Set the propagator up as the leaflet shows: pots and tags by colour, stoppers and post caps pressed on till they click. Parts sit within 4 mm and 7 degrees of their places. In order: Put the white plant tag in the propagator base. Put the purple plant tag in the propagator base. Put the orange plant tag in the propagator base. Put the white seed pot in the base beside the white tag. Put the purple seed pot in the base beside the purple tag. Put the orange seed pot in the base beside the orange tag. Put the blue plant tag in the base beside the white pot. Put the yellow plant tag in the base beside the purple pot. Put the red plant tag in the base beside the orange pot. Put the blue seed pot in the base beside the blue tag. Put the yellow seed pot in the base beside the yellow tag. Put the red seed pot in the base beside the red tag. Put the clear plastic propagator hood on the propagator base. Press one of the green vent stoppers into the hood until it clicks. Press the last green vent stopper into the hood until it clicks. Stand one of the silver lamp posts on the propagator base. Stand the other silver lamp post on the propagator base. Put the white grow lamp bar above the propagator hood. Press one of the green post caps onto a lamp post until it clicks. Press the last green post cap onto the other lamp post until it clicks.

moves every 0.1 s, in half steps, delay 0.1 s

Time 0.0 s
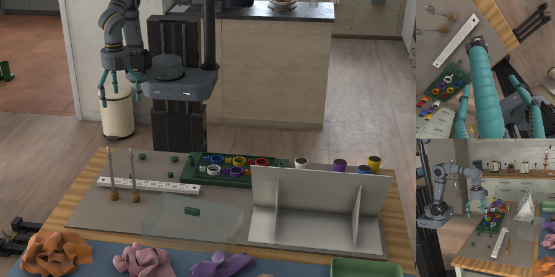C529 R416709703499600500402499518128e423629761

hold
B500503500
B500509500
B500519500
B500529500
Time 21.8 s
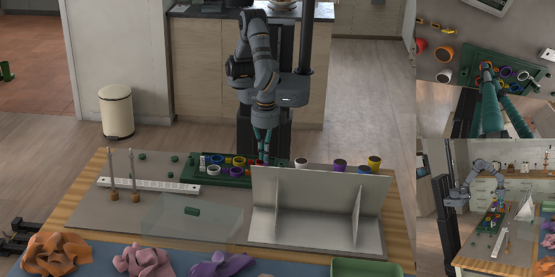C529 R545753670500600499435500424006e540641714

R405502543
R405504543
R409510541
R414516539
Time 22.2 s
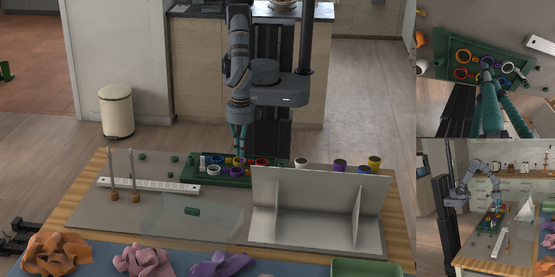C529 R524753680500600500435500424006e527638722

R436524529
R460530518
R482528508
R495520502
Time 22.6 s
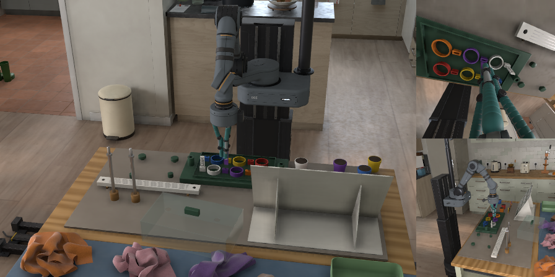C529 R512759686500600500435500424006e518640724

R500512500
hold
hold
hold
R500502500
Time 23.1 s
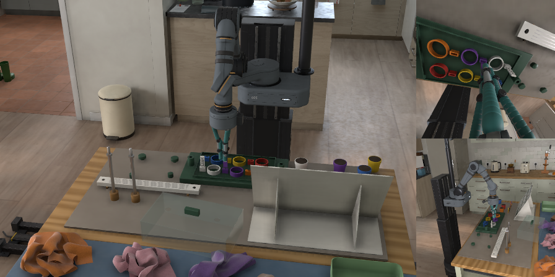C529 R512761686500600500435500424006e518641722

R499504498
R499506498
hold
R500504500
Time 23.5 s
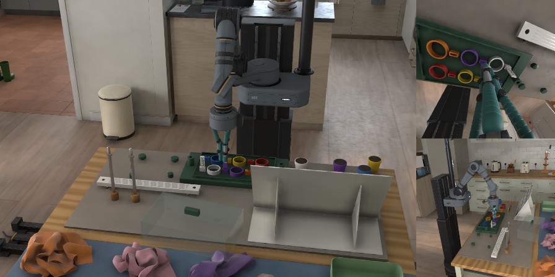C529 R511762685500600500435500424006e518642721

R500504500
R500504500
hold
R500502500
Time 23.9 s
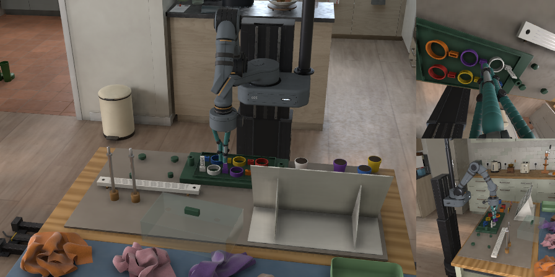C529 R512763685500600500435500424006e518642721

R500504500
R500506500
R500508500
R500510500
